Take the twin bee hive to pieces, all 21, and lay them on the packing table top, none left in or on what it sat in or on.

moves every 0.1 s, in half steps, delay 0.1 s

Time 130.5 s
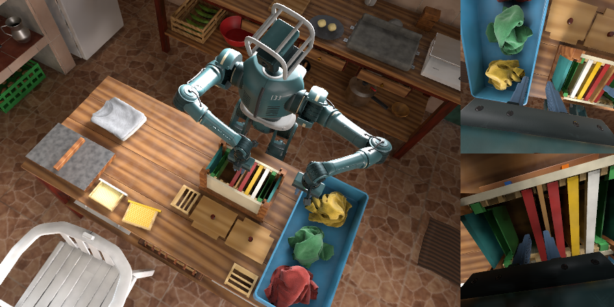C562 R533847409500600500587500451025e474768450 L594817369500600499413500549036e661774399

hold
R506500496500500500503
R514500492500502500496
R518500492
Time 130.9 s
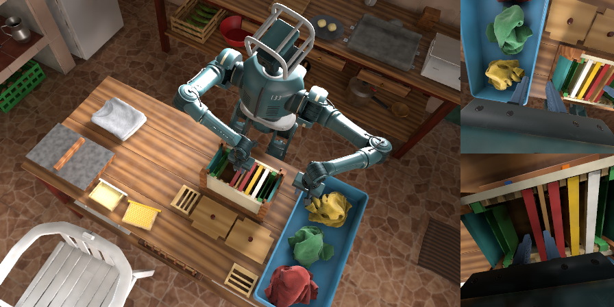C562 R533847409500600500588500452028e476768449 L594817369500600499413500549036e661774399

R517502489498500499494
R514504490
R514506492
R508508495
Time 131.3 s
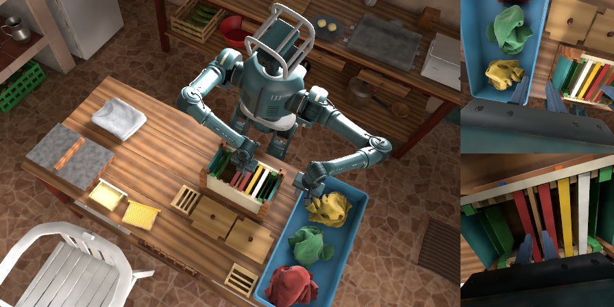C562 R537847407500600499587499451020e478769448 L594817369500600499413500549036e661774399

R503510499
R500508500
hold
hold
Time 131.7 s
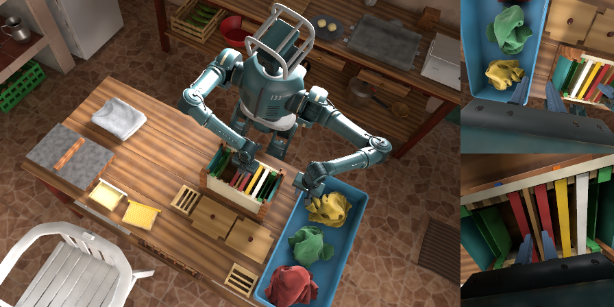C562 R538849407500600499587499451020e479770447 L594817369500600499413500549036e661774399

hold
R499502502
R499504502
R497506501
R498508499
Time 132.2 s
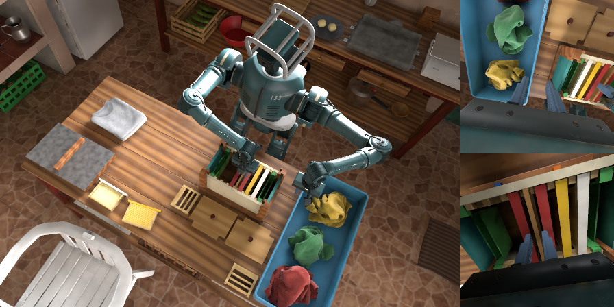C562 R538849407500600499587499451020e479770447 L594817369500600499413500549036e661774399

R498508499
R500506500502500501500
R500500500500500500500
R500500500500500500500
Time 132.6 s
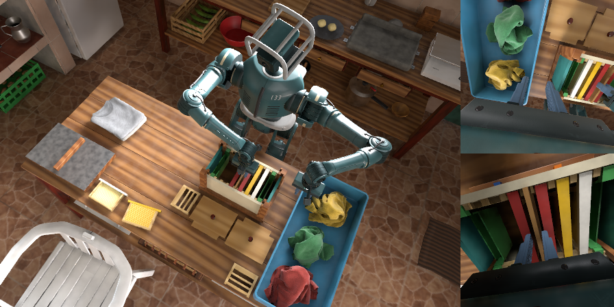C562 R537850407500600499587500451020e479771446 L594817369500600499413500549036e661774399

hold
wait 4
R501498498
hold
hold
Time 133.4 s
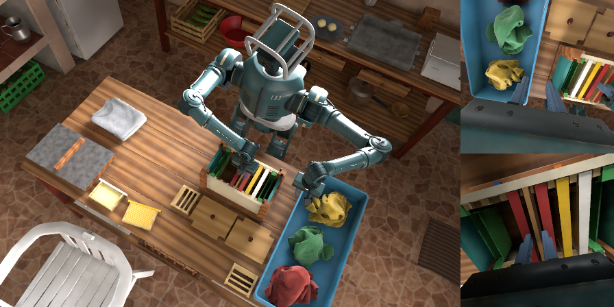C562 R537850407500600499587500451020e479771446 L594817369500600499413500549036e661774399

hold
R500500500500500500480
hold
hold
hold
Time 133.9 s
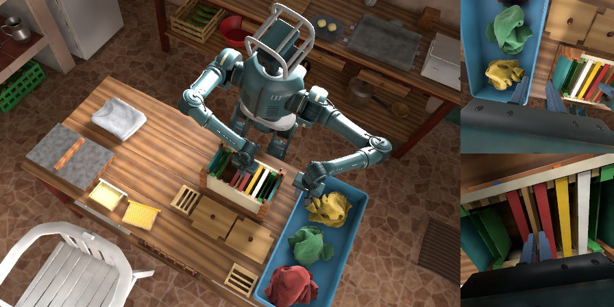C562 R538850406500600499587499451008e479770446 L594817369500600499413500549036e661774399

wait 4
R497500501
R497496501
R497492501
R499488502
R499486502
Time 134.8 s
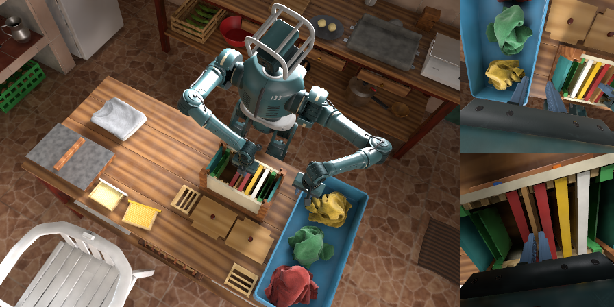C562 R538849406500600499587499451007e479770447 L594817369500600499413500549036e661774399

R499488502
R500490500
hold
hold
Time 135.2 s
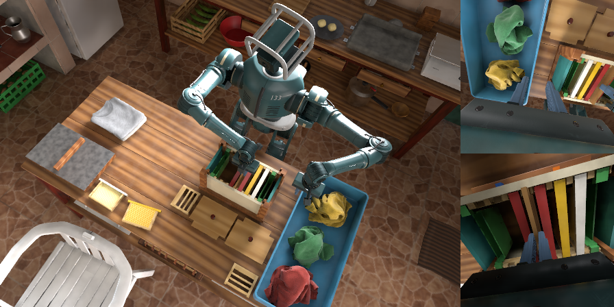C562 R538847407500600499587499451007e478769447 L594817369500600499413500549036e661774399

hold
R497486501
R497470501
R500454500
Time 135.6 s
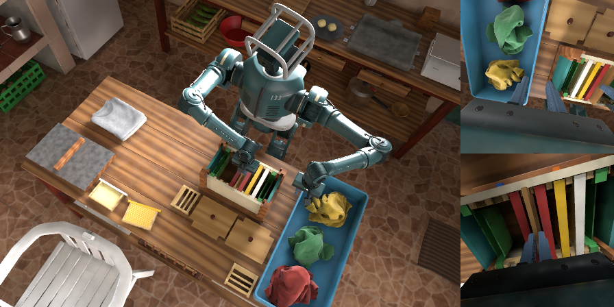C562 R538846407500600499587499451007e478769447 L594817369500600499413500549036e661774399

R500448500
R501444498
R503442499
R502440501
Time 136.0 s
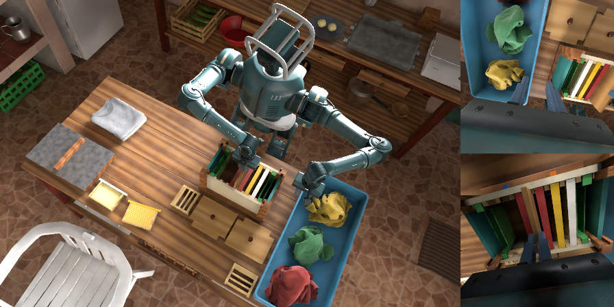C562 R538836407500600499587500451007e478764449 L594817369500600499413500549036e661774399

R499440502
R497442501
R498442499e506470513
R500440500
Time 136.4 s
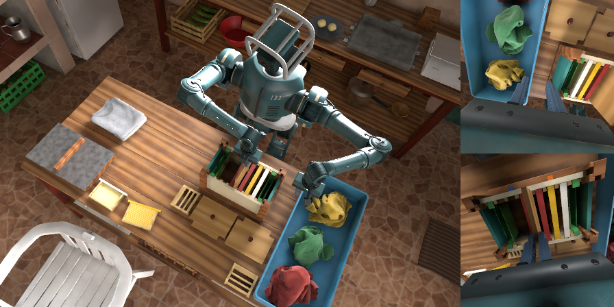C562 R537824407500600499587500451007e478759451 L594817369500600499413500549036e661774399

R503442499
R501448498
R499456497
R500466500
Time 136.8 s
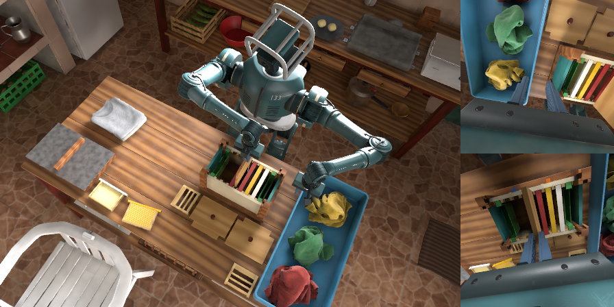C562 R538812406500600499587500451007e479754454 L594817369500600499413500549036e661774399

R500472500
R500484500
hold
hold
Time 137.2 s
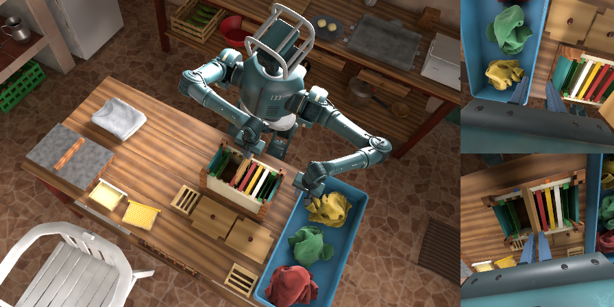C562 R537806406500600499587500451007e480752455 L594817369500600499413500549036e661774399

hold
hold
hold
R502502501
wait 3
R474498505500508500500
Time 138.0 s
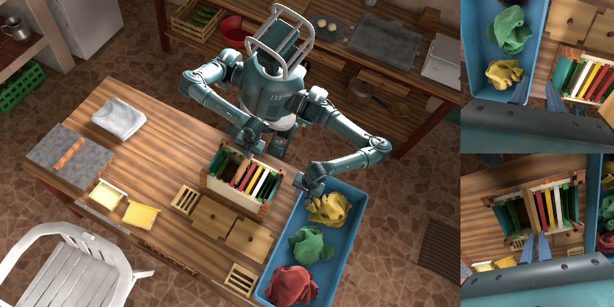C562 R538806406500600499587500451007e480752454 L594817369500600499413500549036e661774399

R449496510498516499500
R425496516494522498500
R414498518494526498500e434494554
R408500523494528498500
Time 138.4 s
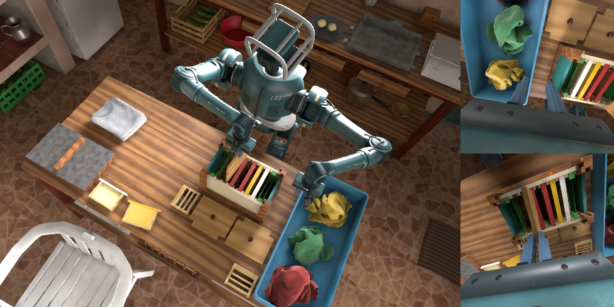C562 R526806409501600496581497441007e473752459 L594817369500600499413500549036e661774399

R410500523494528498500
R405502524494530500500
R401502524496530500500
R400502526496528499500e447510572
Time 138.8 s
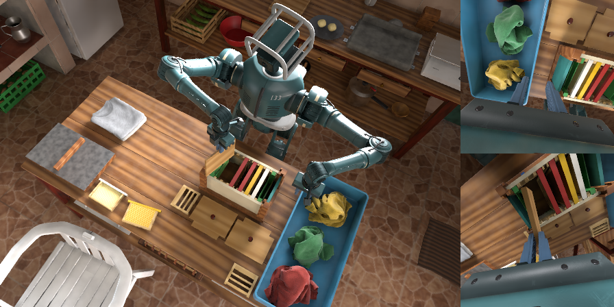C562 R507806414501600492567493426007e459752473 L594817369500600499413500549036e661774399

R400500526494528498500
R403498525494528500500
R405498526494530500500
R405502524494530498500
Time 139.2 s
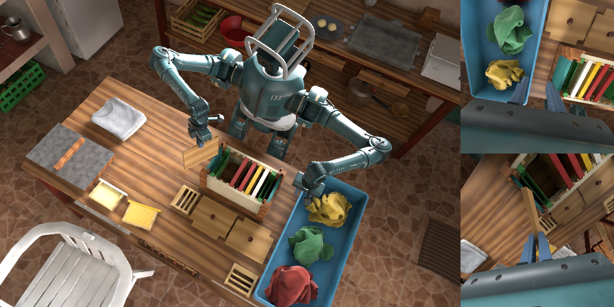C562 R486806420500599488550489414007e448756488 L594817369500600499413500549036e661774399

R405506519494528498500e472522562
R402512516494528498500
R401516512494530500500
R402524505494530500500
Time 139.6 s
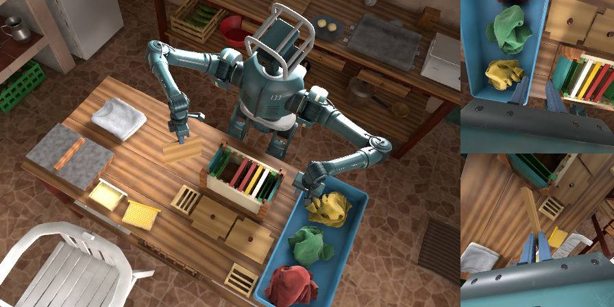C562 R466808424499599483531485406007e442761501 L594817369500600499413500549036e661774399

R402532499494530498500
R408538495494528498500e490522522
R411540492494526500500
R414540489494526500500
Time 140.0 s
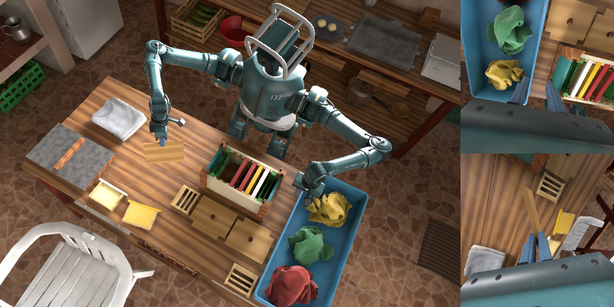C562 R447815424496598480510481402007e439767508 L594817369500600499413500549036e661774399

R414544489494528500500
R412546490494528500500
R409546491494528498500
R408544488494528498500
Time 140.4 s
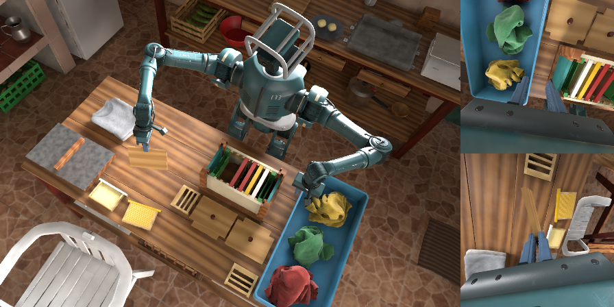C562 R428825422493597477491476403007e437772509 L594817369500600499413500549036e661774399

R410544489494528500500
R412546490494526500500
R414548491494526500500e501516475
R414548489494528500500
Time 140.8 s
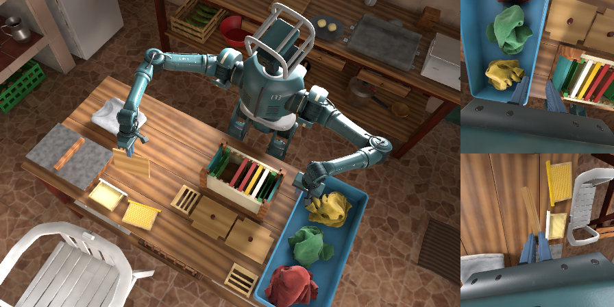C562 R409835420489596475472473408007e436777506 L594817369500600499413500549036e661774399

R414546489494528500500
R430552488494522500500
R447560486496516500500
R469558486
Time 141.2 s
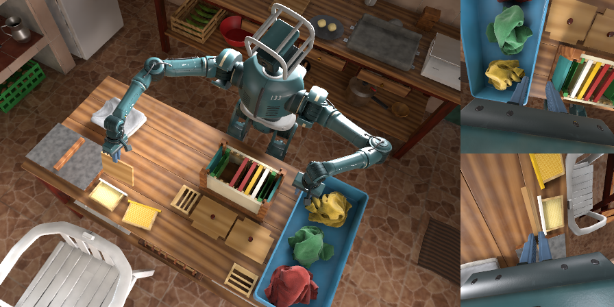C562 R393846418486595474456470416007e437782498 L594817369500600499413500549036e661774399

R486550486
R495542490
R498532495500500500500
R500518496
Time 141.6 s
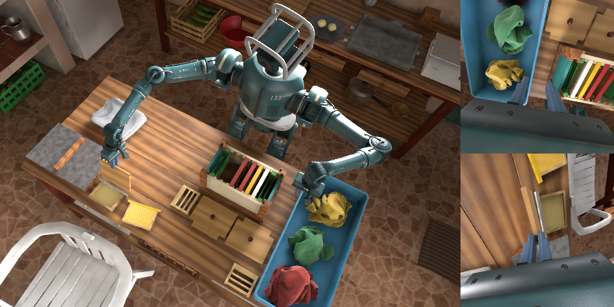C562 R390856416485595474454470417007e438788492 L594817369500600499413500549036e661774399

hold
hold
R500498500
hold
hold
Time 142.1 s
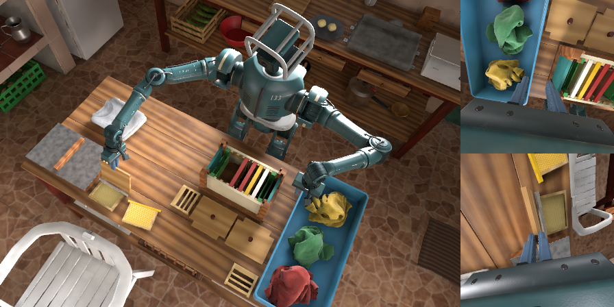C562 R389857415485595474454470417007e438789491 L594817369500600499413500549036e661774399

R500502500
R500506500
R500508500
R498508499
R498506499
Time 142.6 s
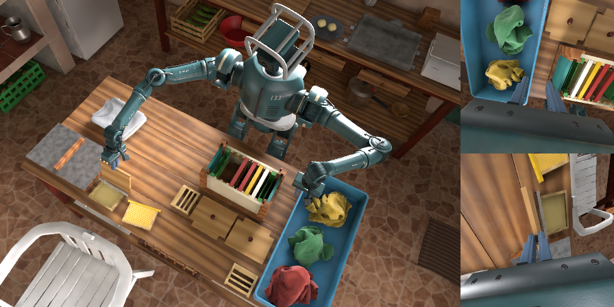C562 R389859415485595474454470417007e438790490 L594817369500600499413500549036e661774399

R498506499
R500506500497500501500
R499506502
R500498500500500500500
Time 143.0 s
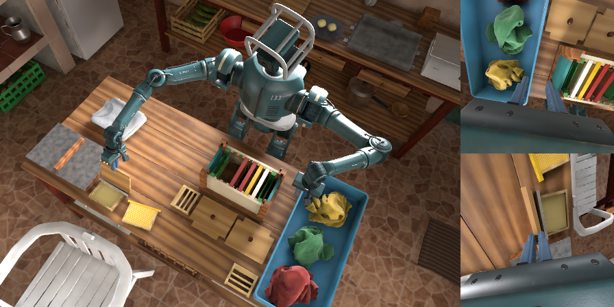C562 R389860415484595473454469417007e438790490 L594817369500600499413500549036e661774399

hold
hold
hold
hold
hold
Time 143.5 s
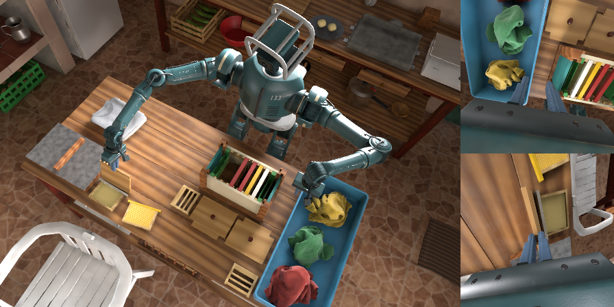C562 R389860415484595473454469417007e438790490 L594817369500600499413500549036e661774399

R500500500500500500514
R500500500498500499507
hold
hold
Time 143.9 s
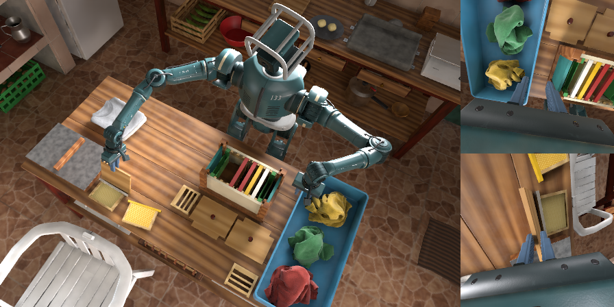C562 R389860415485595473454469417014e438790490 L594817369500600499413500549036e661774399

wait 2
R500504500
R498508499
R499514497
R499516497499500502500
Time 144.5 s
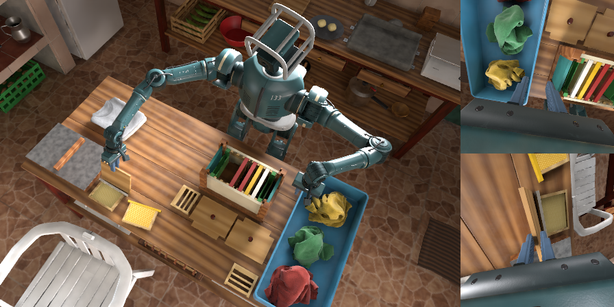C562 R389860415485595473454469417014e438791490 L594817369500600499413500549036e661774399

R502516501493500506500
R503514508488500508500
R507510515483500511500
R509506516481500510500
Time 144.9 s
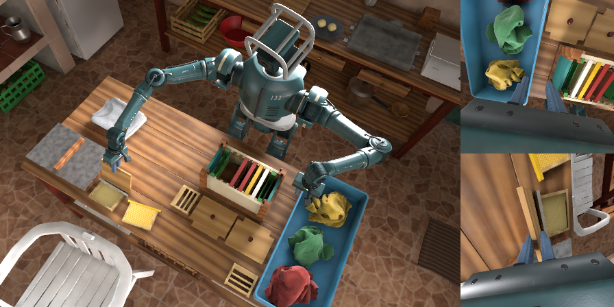C562 R389864416481593468455462419014e437791497 L594817369500600499413500549036e661774399

R511506517481500510500
R510508514481500510500
R509510516479500509500
R509510516479500509500
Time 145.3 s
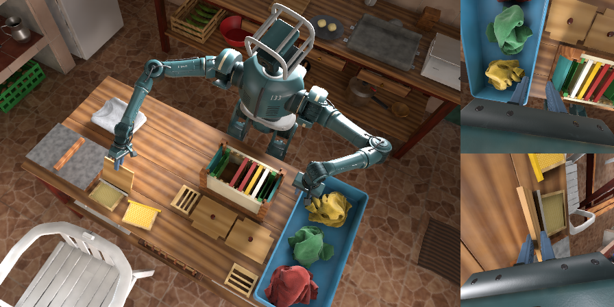C562 R391865419474586457458450424014e435791506 L594817369500600499413500549036e661774399

R509512516481500510500
R508512514480500512500
R508514514480500512500
R510514514481500510500
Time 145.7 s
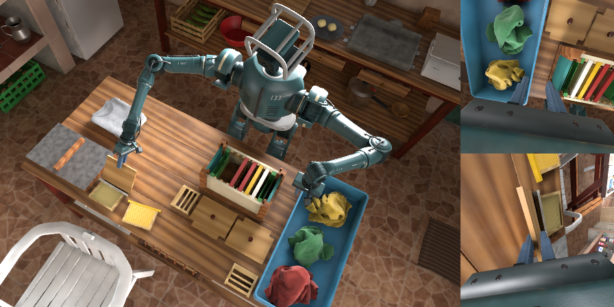C562 R393868422468577445463436433014e435792515 L594817369500600499413500549036e661774399

R508514514481500510500
R506514513481500510500
R505514510484500509500
R505510508485500507500
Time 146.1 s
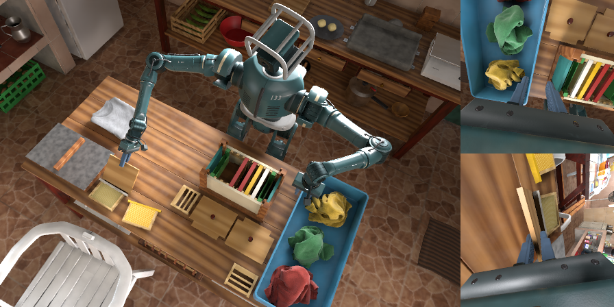C562 R395871425463566435468425442014e436796522 L594817369500600499413500549036e661774399

R503508508487500506500
R502506505492500505500
R501502503494500504500
hold
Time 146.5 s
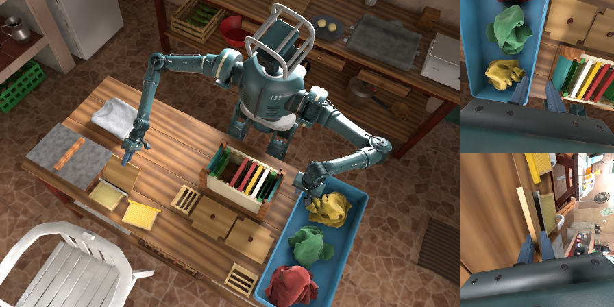C562 R395873426460559430471419449014e437802527 L594817369500600499413500549036e661774399

hold
hold
R500502500500500500536
hold
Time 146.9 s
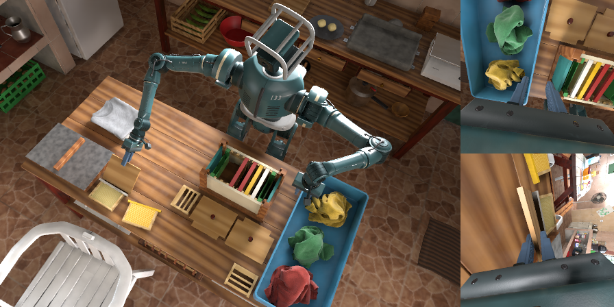C562 R396873426459557429472418450014e437803527 L594817369500600499413500549036e661774399

hold
hold
hold
hold
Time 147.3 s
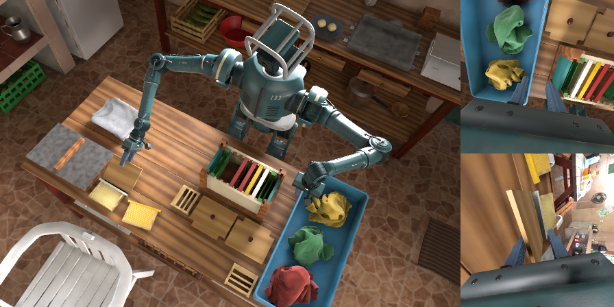C562 R396873426459557429472418450048e437803527 L594817369500600499413500549036e661774399

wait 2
R502504505
R505510508
R506516511
R505520510
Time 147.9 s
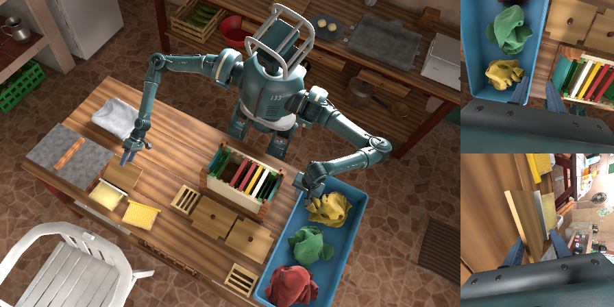C562 R396874427459557429472418450050e438804528 L594817369500600499413500549036e661774399

R505524510
R503526508
R506526507
R507522509
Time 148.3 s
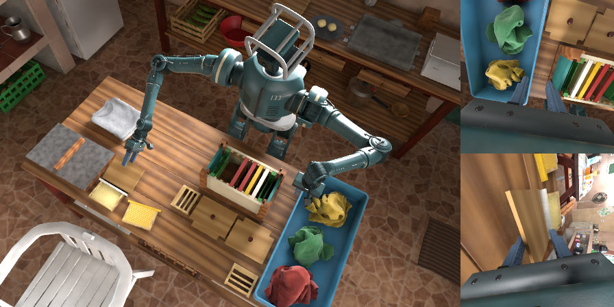C562 R397879429459557429472418450050e439810530 L594817369500600499413500549036e661774399

R509516516
R511506521
R512500524
R514496525
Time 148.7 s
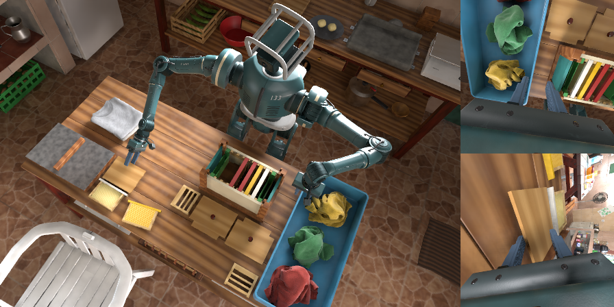C562 R399882432459557429472418450050e441813534 L594817369500600499413500549036e661774399

R515474527e507488537
R515446529
R515430529e500442539
R515430527
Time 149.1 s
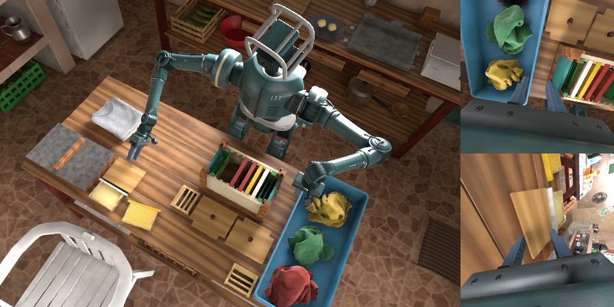C562 R402876438459557429472418450050e442810541 L594817369500600499413500549036e661775399

R511456515
hold
R500500500
hold
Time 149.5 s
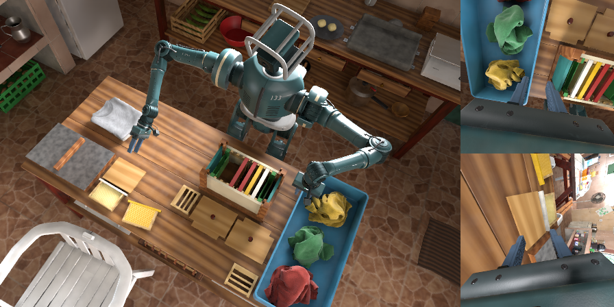C562 R404867441459557429472418450050e442801545 L594817369500600499413500549036e661774399

hold
R522486493507488503500
R543474489516476504500
R557468485519472505500
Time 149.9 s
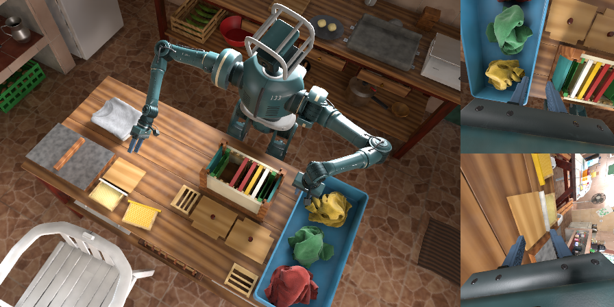C562 R406866441461558429474419448050e442800545 L594817369500600499413500549036e661774399

R559470486521472506500
R556472487521472506500
R554470488519472505500
R554472488519472505500
